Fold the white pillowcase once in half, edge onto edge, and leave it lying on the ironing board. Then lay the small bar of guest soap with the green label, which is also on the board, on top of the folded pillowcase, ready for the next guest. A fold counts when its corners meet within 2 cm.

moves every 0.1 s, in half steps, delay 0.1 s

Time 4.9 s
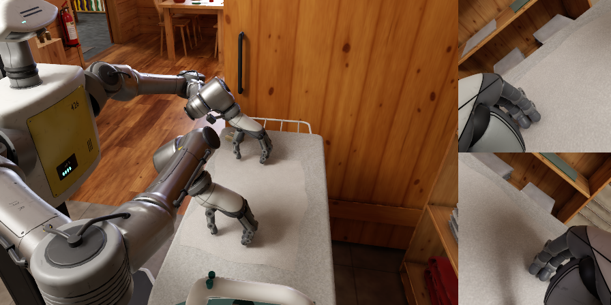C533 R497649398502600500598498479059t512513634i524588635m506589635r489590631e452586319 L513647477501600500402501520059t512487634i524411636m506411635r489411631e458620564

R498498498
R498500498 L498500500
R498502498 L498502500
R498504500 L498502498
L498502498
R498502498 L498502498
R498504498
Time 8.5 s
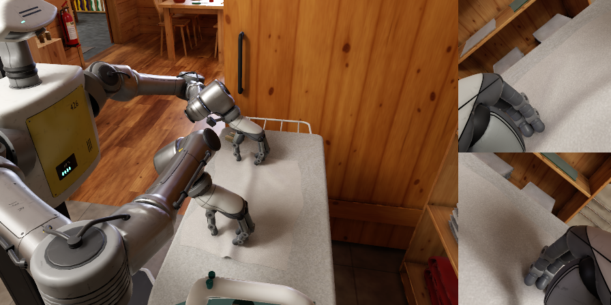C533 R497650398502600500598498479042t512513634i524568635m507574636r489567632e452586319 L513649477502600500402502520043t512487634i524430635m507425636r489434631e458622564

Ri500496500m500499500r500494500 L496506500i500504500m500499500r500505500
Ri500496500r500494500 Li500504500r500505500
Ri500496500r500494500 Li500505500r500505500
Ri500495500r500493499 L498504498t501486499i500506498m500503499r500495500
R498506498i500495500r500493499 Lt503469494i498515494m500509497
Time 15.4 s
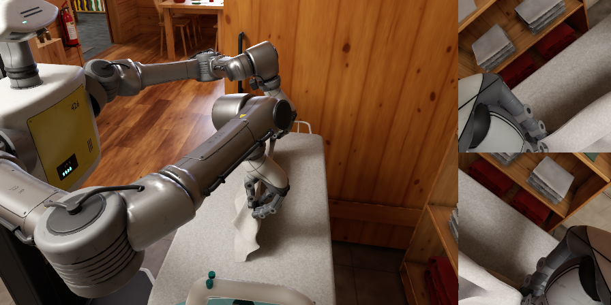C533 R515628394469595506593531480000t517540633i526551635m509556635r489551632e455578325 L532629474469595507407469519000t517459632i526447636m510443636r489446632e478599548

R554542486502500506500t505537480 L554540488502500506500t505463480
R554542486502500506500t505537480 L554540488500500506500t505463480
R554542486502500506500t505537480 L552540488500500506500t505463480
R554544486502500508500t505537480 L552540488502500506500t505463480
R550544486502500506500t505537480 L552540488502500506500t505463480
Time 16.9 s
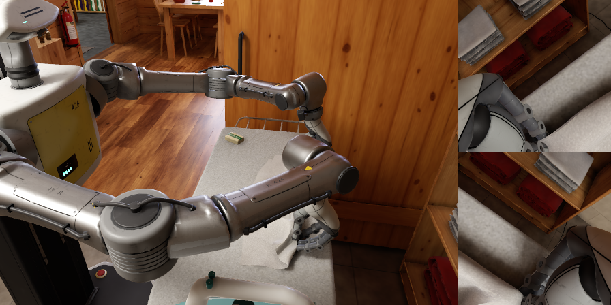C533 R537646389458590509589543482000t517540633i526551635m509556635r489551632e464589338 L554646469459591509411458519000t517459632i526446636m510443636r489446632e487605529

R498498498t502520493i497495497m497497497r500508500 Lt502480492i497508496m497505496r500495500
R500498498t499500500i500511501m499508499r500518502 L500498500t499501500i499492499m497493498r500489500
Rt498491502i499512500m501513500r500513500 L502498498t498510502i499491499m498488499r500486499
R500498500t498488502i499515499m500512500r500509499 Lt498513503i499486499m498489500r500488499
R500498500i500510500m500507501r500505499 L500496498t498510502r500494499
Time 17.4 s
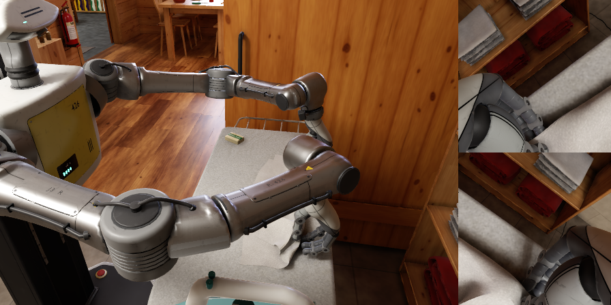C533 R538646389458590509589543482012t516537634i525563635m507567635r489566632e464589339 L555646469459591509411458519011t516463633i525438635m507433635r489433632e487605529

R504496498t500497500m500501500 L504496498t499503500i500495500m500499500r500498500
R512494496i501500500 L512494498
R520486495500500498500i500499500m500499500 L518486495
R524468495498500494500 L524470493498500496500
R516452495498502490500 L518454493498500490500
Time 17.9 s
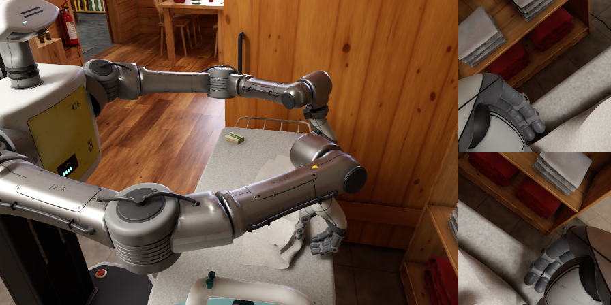C533 R542644388459591509589542482022t515531634i525570635m507570635r489571631e465588341 L558644469459591509411458519022t515469634i525430635m507430635r489430631e488604526

R500444500497502484500 L504444498498500486500
R480450509495504480500 L482450503497500482500
R457472519493508480500 L458470507495500480500
R443492528493512480500 L442490512495500480500
R441500530495512480500 L436500512495500482500e466518563
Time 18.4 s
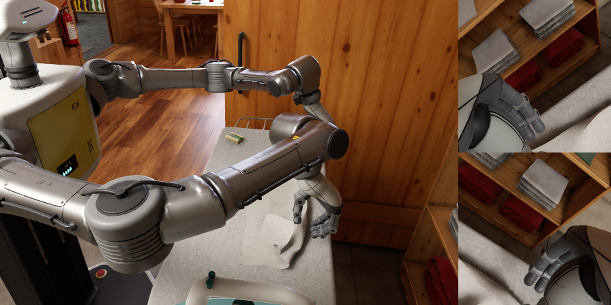C533 R536634392477597506594524474022t515531634i525569635m507570635r489571632e461580334 L554634469476597506405475520022t515469634i525430635m507430635r489430631e484602536

R443502526495510482500 L438502512495500484500e466516557
R449502522495510484500 L446502510496500486500e470514547
R463502517498508488500 L460502507498500490500e479510531
R482500507498504496500 L480502503e490508512
R494500500 L494500498500500500500e498502502
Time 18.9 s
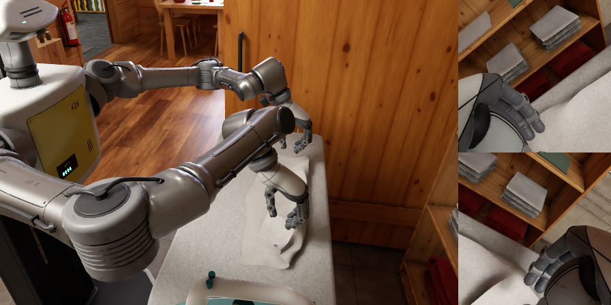C533 R526634397491600504594510466022t515531634i525569635m507570635r489571632e459577330 L543635472487599503403487520022t515469634i525430635m507430635r489430631e477605548

hold
hold
R492520504496506492500 L500520506498500490500
R488544508493512484500 L500544512495500478500
R490552508493512484500 L500554514495500480500
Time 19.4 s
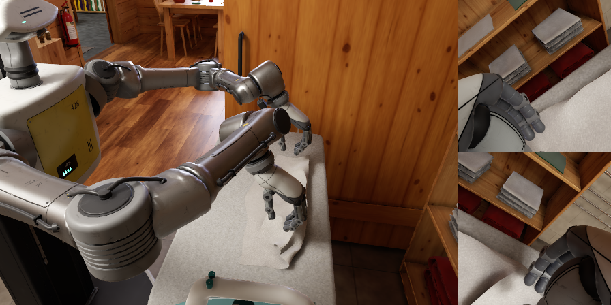C533 R526640398496600502592504462022t515531634i525569635m507570635r489571632e460579331 L543639473495600501402495521022t515469634i525430635m507430635r489430631e474609551

R492550506496508488500 L500552510498500486500
R496540502498504494500 L498542504498500492500
R498528498 L498528500
L498512498
R496502498
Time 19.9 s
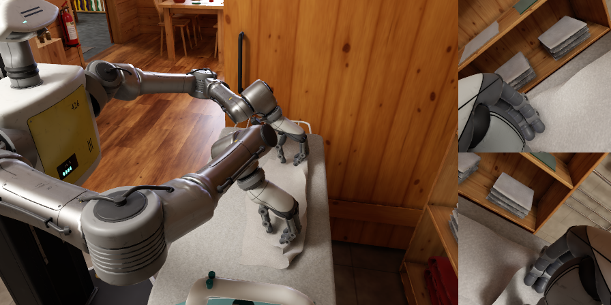C533 R525649398501600499591499458022t515531634i525569635m507570635r489571632e461583333 L544649474501600499402502521022t515469634i525430635m507430635r489430631e470615554

hold
Ri500501500
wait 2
R498500498 L498500500
hold
R498500498i501501501 L496500498m499500500
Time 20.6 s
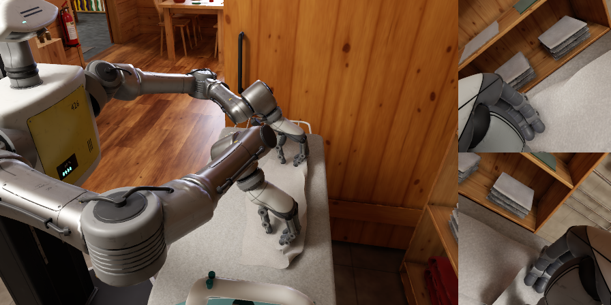C533 R525649398501600499591499458022t515531634i525569635m507570635r489571632e461583333 L544649474502600499402502521022t515469634i525430635m507430635r489430631e470615554

R492500490500496500500 L494500494
R485502478500492500500 L492500492
R481500471500488500500 L490500488i500499500r500501500
R477500469500486500500i499500500 L487500484t500495499i500502500m501501500r500504500
R477502469500488500500 L487500484t501490497i500505499m501503499r500505500
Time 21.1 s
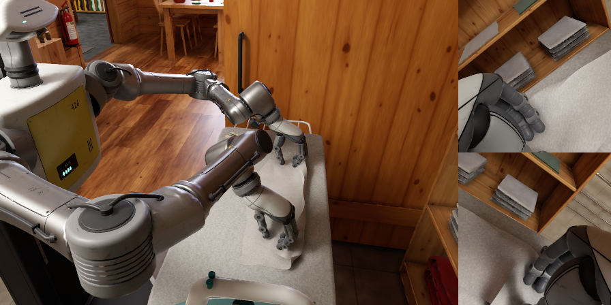C533 R522649394501600499594498465022t516532634i526570636m507570635r489571632e458583328 L543649473502600499402502520022t516468634i525430635m506430635r489430631e470616553

R479502469500488500500 L488500486t501486496i499507498m500504498
R481502469500486500500t500499501i500500499 L488500486t500492498i499504499m500503499
R479502469500486500500 L488500486t498510503i501496502m500497502r500495500
R477502467500488500500 L488500486i501494502m500495502r500495500
R477502469502488502500t499497501 L490500486m500495502
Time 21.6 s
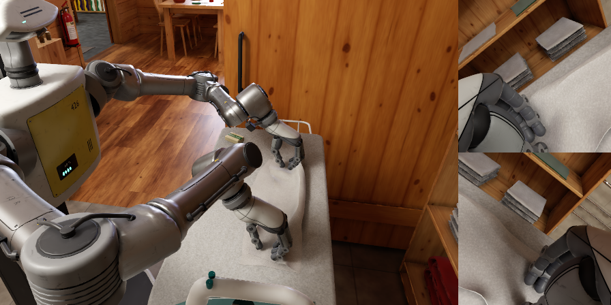C533 R517649385502600499597498478020t516534634i525570635m507570635r489571632e449582316 L540649469502600499402502520015t516464633i525433635m506432635r489431631e471617552

R481504471502488502500t499496501i500499500 L492502488i501496501m500496501
R485504474500490500500 L492502490t499505501
R489502484t499495500 Lt499506501i500497501
R494504492
Rt499494501 Lt499505501i500498500
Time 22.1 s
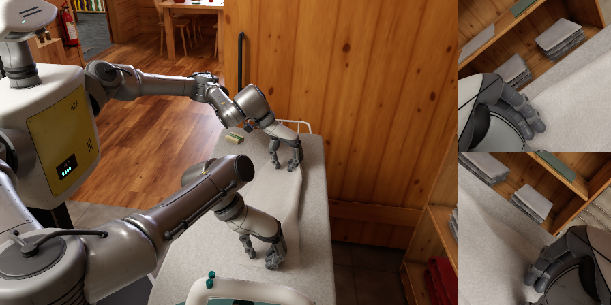C533 R514649381502600500599498484020t516534634i525569635m507570635r489571632e444581310 L539649467502600499402502520021t516467634i525430636m506429635r489430631e472618551

R498502498t499494501 Lt499505501
Rt499494501 L496502498m501499501
R494502498t499493501 L490502496t499505501
R488502498 L482502497t499505501
R486502498 L480502497t499505501
R488502498t499500500m500499500r500497500 L482502497i500501500
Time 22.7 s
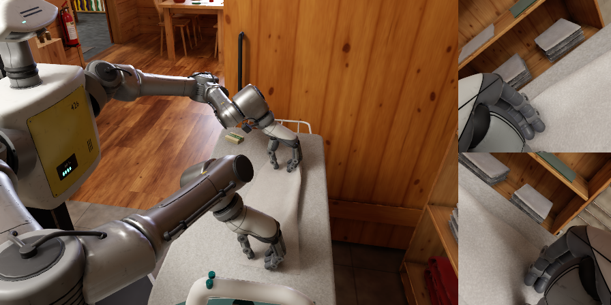C533 R513649381502600500599498484022t516532634i525569635m507570635r489571632e443581310 L537649467502600499402502520024t515469634i525429636m507429636r489430631e471618551

R492502498t500507498i499497499m500498499r500494500 L488502496m500501500
Rt501513497i499493499m500496499
Rt501512497i499494499 Lm499501500
Rt500508498i500496499
Rt498489503i501506501m500504501r500505500 L496502500t500502500
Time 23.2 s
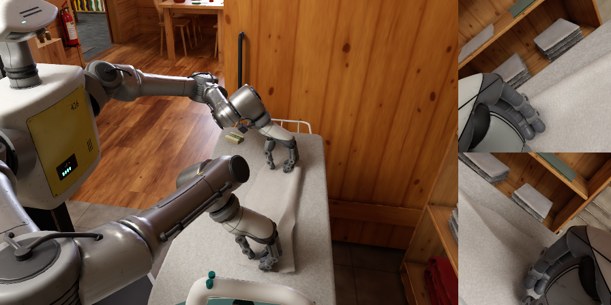C533 R511650380502600500599498484005t518544631i524564634m507566634r489565631e443581309 L535649466502600499402502520024t515470635i525430636m507430636r489430631e471618551

Ri501508502
Rm500505502 Lm500501499
Rt499493501
Rt499493501i501504501 Lt500501500
Rt499493502
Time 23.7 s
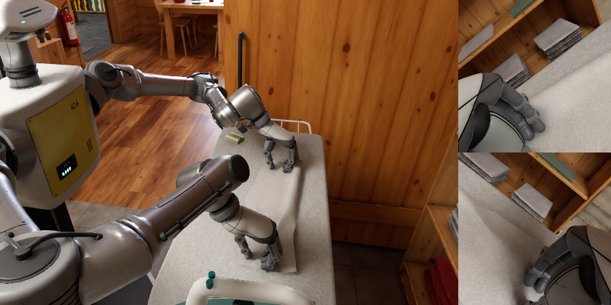C533 R511649380502600500599498484019t516534633i525568635m507569635r489570632e443581309 L535649466502600499402502520023t515470634i525430636m506431635r489430631e471618551

Ri501504501m499503501
R498502500 Lt500501501i500501500
Rt499495501i500502500
Rm500501500 Lt500500501
Rt499494501
Ri500499500m501500500
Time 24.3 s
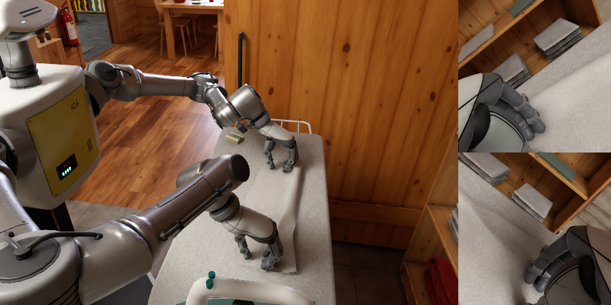C533 R511649380502600500599498484023t516533634i525572636m506571636r489570632e443581310 L535649466502600499402502520022t515469635i525431636m506431635r489430631e471618551

R498500500i500498500 L498490500t500503500i500497500m500497501r500498500
R498494500t499494501m501499500 L498464500t499507499i500494500m500494500r500494500
R498490500m500499500 L496442504500504500500t499509499i500491500m500491500r500491500
R496484500 L488434512500514498500t499509499i500490500m500490500r500490500
R496482500t501503500 L483448521500524500500t498509500i500489500m500489500r500489500
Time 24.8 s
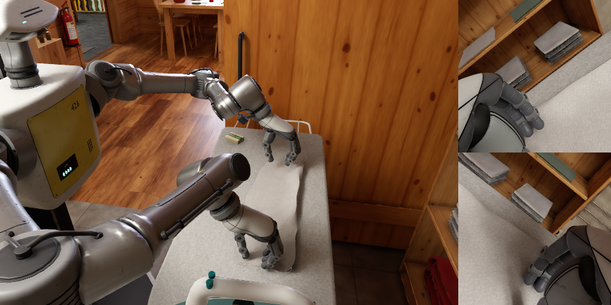C533 R511648380501600500599499484027t515527635i525570636m507570636r489570632e442580309 L534641467501600499403502523038t514477634i525423636m506423635r489422631e472614552

R498482500t501504499m500499500 L479472527500532500500t498510500i500489500m500489500r500489500
R498482500 L479492529500536500500i500492500m500492500
R498480500 L479498531500536500500
R498480500t500501500 L477496531500536500500
R498478500 L477498531500536502500
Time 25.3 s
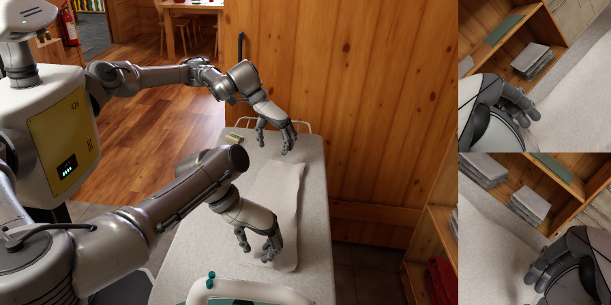C533 R511643380502600500599498484023t515531634i525570636m507569636r489570632e442577309 L528636475502600500416502555062t512488634i525410636m506410635r489410631e462605565

R498478500 L477498531500536502500
R500476498 L477498531500536500500
R498476498 L477498531500536500500
R498476500 L477498531500536502500
R498476500 L477498531500536502500
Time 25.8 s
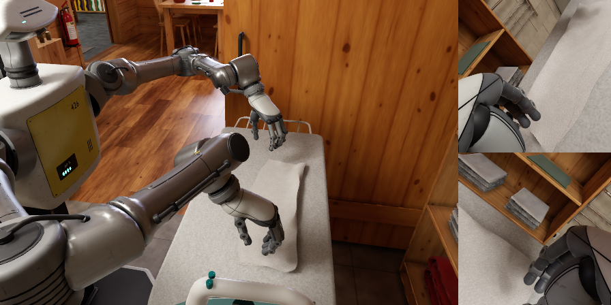C533 R511637381502600500599498484022t515532634i525570636m507569636r489570632e441574309 L523636484502600500440501580062t512488634i525410636m506410635r489410631e453598573

R498474498 L479496529500536502500
R498472498 L479496529500536502500
R498474500 L477496529500536500500
R498476500 L477498531502536500500
R496476500 L477498531502536502500
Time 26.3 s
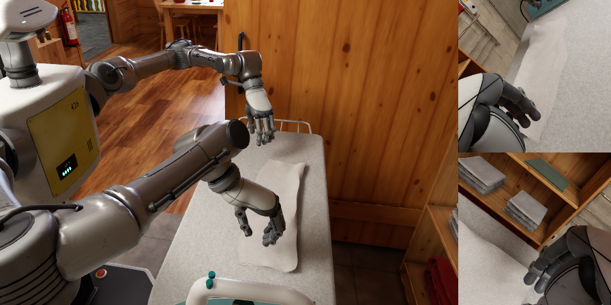C533 R511630381502600500599498484022t515532634i525570636m507569636r489570632e440571309 L517635492502600499471501596062t512488634i525410636m506410635r489410631e448594577

R498476498e500496500 L477498531500536502500e498492502
R498478498e500492502 L477498529500536502500
R498480498e498490500 L477498529502536502500
R498480498e498490500 L477498531502538502500
R498480498 L477498531502538502500
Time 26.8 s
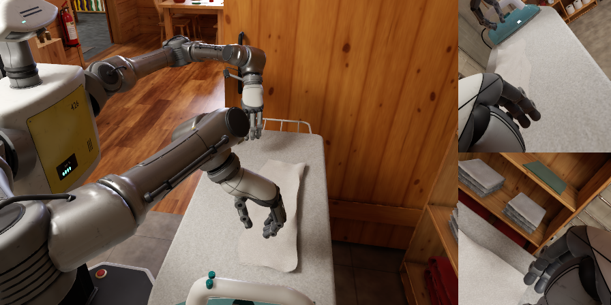C533 R511624381502600500599498484022t515532634i525570636m507569636r489570632e440568309 L511635500502600499505501600062t512488634i525410636m506410635r489410631e446592578

R498482498 L475498531502536502500
R498482498 L477496529502536502500
R496484500 L477496529502536502500
R498486500 L477498531502536502500
R498486498 L477498531502536502500
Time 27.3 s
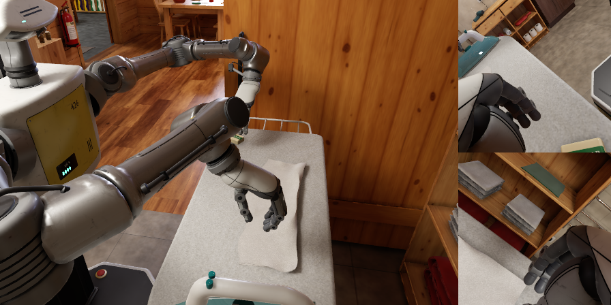C533 R511620381502600500599498484022t515532634i525570636m507569636r489570632e439566310 L505634509501600499539501592062t512488634i525410636m506410635r489410631e446592578

R498488498 L477504529502536502500
R498488498 L477516527504534502500
R498490498 L483528521504526502500
R496492498 L490536510502514502500
R496494498 L496532502
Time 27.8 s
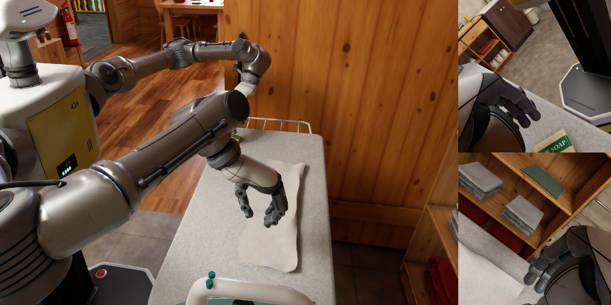C533 R511618381502600500599498484022t515532634i525570636m507569636r489570632e439565310 L501640515500600499561500579062t512488634i525410636m506410635r489410631e446595578

L498516500
hold
L496498498
hold
hold
R498498500 L496514492500502500500
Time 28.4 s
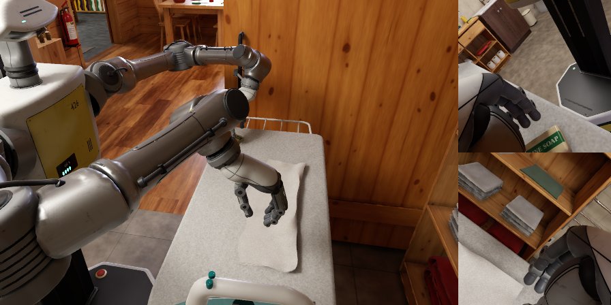C533 R511617380502600500599498484022t515532634i525570636m507569636r489570632e439565310 L501642515500600500561500579062t512488634i525410636m506410635r489410631e446597578

L496528486500504500500
L496530490
L496524496
L496514498
hold
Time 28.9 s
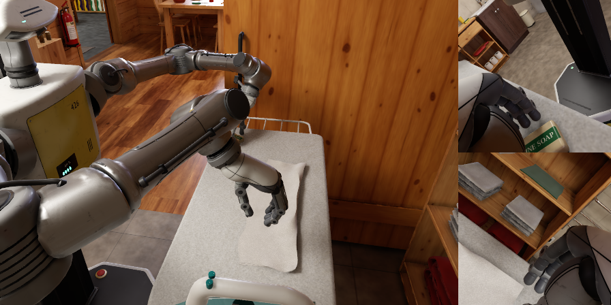C533 R511617381502600500599498484022t515532634i525570636m507569636r489570632e439564310 L501649513500600500562501578062t512488634i525410636m506410635r489410631e447601577

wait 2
Lt501496500i500503500m500503500r500503500
Lt501492500i500507500m500507500r500507500
Lt502489500i500510500m500510500r500510500
Lt502489500i500511500m500511500r500511500
Lt500499500i500501500m500503500r500505500
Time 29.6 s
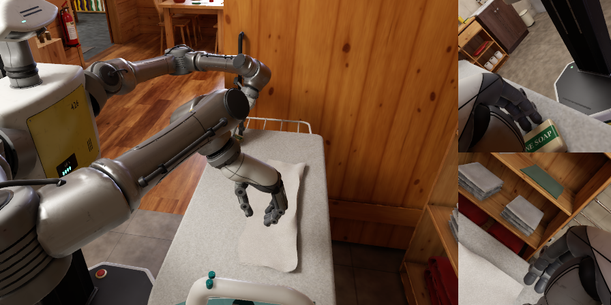C533 R511617381502600500599498484022t515532634i525570636m507569636r489570632e439564310 L501649513500600500563500578044t514479634i525419636m506419635r489418631e447601577

Lt500496499i500503499m500501499r500505500
Lt500492498i499505499m500502499r500504500
Lt501488498i499508499m500504499r500504500
Lt500490498
Lt500490498r500503499
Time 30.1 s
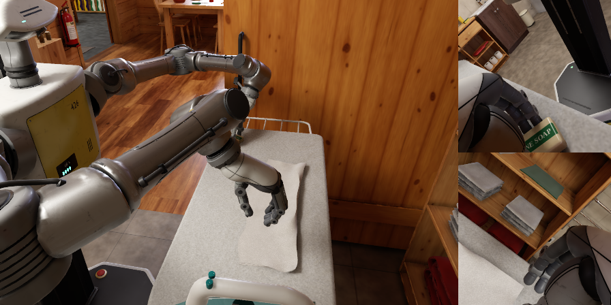C533 R511617381502600500599498484022t515532634i525570636m507569636r489570632e439564310 L501649513500600500563500578036t514475634i524423635m506423635r489424632e447601577

Lt500490498m500502500
Lt500490498
Lt500490498
L498484498t500490498
L498458498t500490498i500506499e510478496
L504440486t500490498
L513438462t500490498
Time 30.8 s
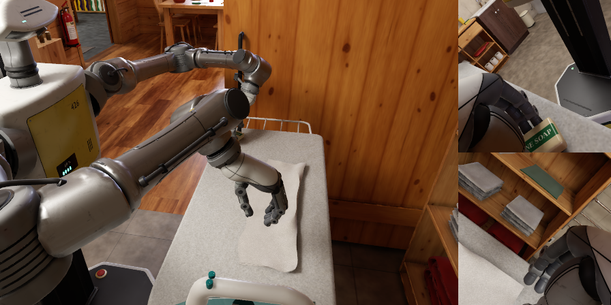C533 R511617381502600500599498484022t515532634i525570636m507569636r489570632e439564310 L501642512500600500563500578036t514475634i525423635m506423635r489424631e448597577

L522454435t500490498
L531478417t500490498
L537494407t500490498
L537498403t500490498
R496498498 L535496403t500490498
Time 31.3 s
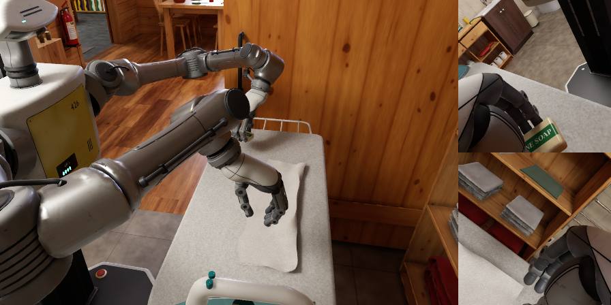C533 R512617381501600500599498484022t515532634i525570636m507569636r489570632e439564310 L510636490499600500563500578036t514475634i525423635m506423635r489424631e465602563

L535496403t500490498
L535498403500498498500t500490498
L535498405t500490498
L537498405t500490498e551504418
L537498403t500490498e549496414
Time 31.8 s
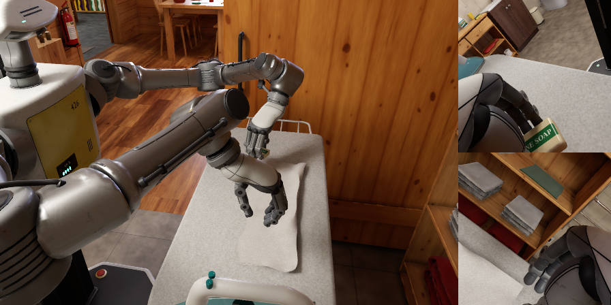C533 R511617380502600500599498484022t515532634i525570636m507569636r489570632e439564310 L521636464499600500562500578036t514475634i525423635m506423635r489424631e481606542

L537498403t500490498r500502500e545498408
L537496405t500490498
L535504409498498496500t500490498
L531516415t500490498r500503499
L524532435t500490498
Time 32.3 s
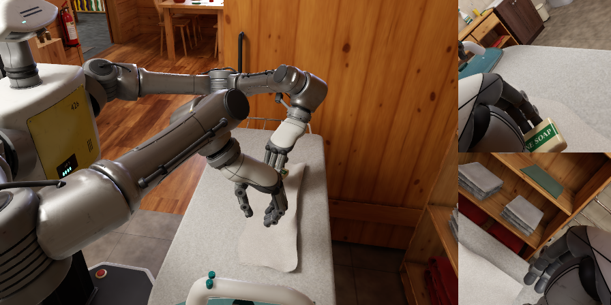C533 R511617380502600500599498484022t515532634i525570636m507569636r489570632e439564310 L531637439499600500562500579036t514475634i525423635m506423635r489424632e491605518

L511548468t500490498
L502552492t500490498
L500542502t500490498
L498524504t500490498
L498508502t500490498r500502500
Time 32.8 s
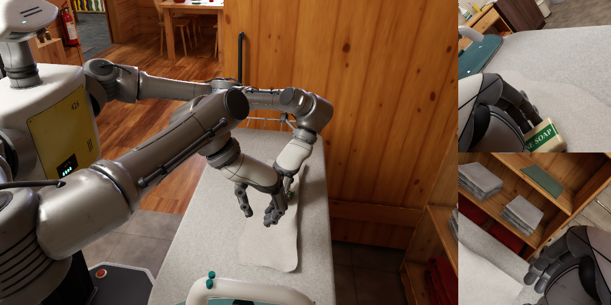C533 R511617380502600500599498484022t515532634i525570636m507569636r489570632e439564310 L533648434500600500561500579036t514475634i525423635m506423635r489424631e491611513

Lt500490498
Lt500490498
Lt500490498r500503499
Lt500490498
Lt499490498
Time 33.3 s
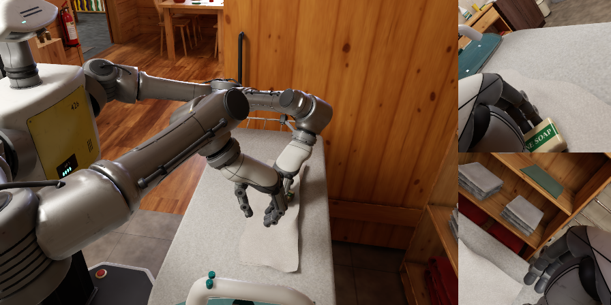C533 R511617380502600500599498484022t515532634i525570636m507569636r489570632e439564310 L533648434500600500561500579036t514475634i525423635m506423635r489424632e491611513

L498500502t499490498
Lt499490498
L496498502t499490498
Lt499490498
Lt499490498r500502500
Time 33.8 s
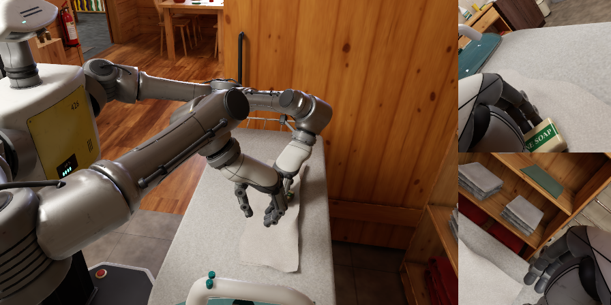C533 R511617380502600500599498484022t515532634i525570636m507569636r489570632e439564310 L532648435500600500561500579036t514475634i525423635m506423635r489424632e491611514

Lt499492498i500505499
Lt500497500i500502500m500501500r500501500
L498500502t500501500i500499500m500499500r500500499
L498498502r500499500
L498496500i500499500m500499500
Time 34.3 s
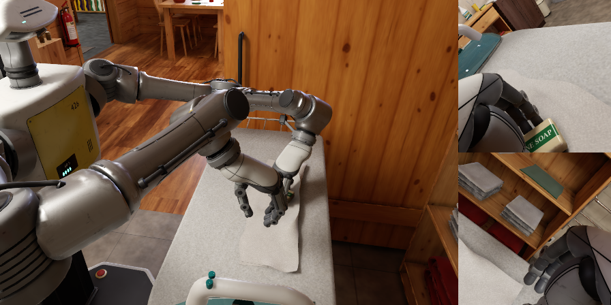C533 R511617380502600500599498484022t515532634i525570636m507569636r489570632e439564310 L533649435500600500561500579039t514477634i525422635m506422635r488423631e491611514

L498494500t500501500i500499500m500498500r500499500
L498494500t500502500i500497500m500497500r500497500
L498484502t499506500i500494500m500494500r500492500
L498472502t499508500i500492500m500492500r500490500
L498454500
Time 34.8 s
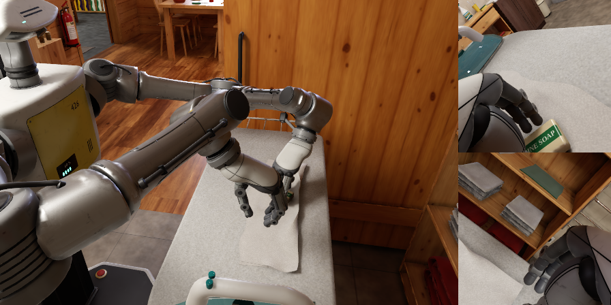C533 R511617380502600500599498484022t515532634i525570636m507569636r489570632e439564310 L533645435501600500561500579051t513483634i525416636m506415635r488415632e491609514

L496438500
L496422500e512452490
L498414500
L498420502
L498436502
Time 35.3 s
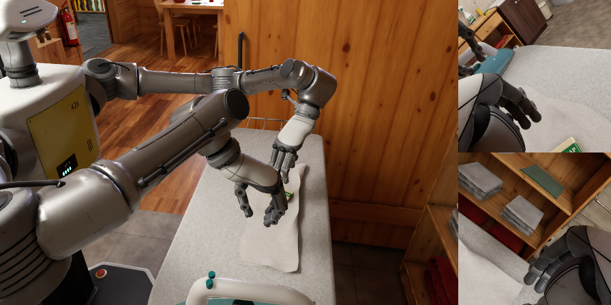C533 R511617380502600500599498484022t515532634i525570636m507569636r489570632e439564310 L533625435501600500561500579057t513486634i525413635m506412635r488412632e493598513

L498462500
hold
hold
hold
hold
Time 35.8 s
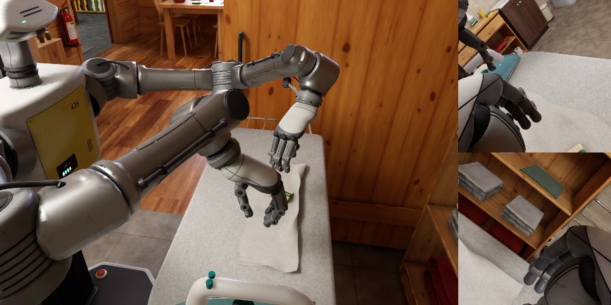C533 R511617380502600500599498484022t515532634i525570636m507569636r489570632e439564310 L533621435500600500561500579057t513486634i525413635m506412635r488412632e493596512

hold
hold
L498498502
hold
hold
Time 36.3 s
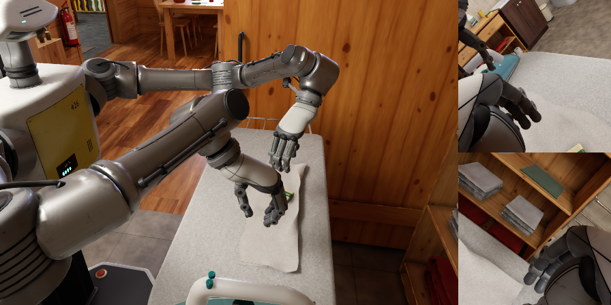C533 R511617380502600500599498484022t515532634i525570636m507569636r489570632e439564310 L533621435500600500561500579057t513486634i525413635m506412635r488412632e493596512

done
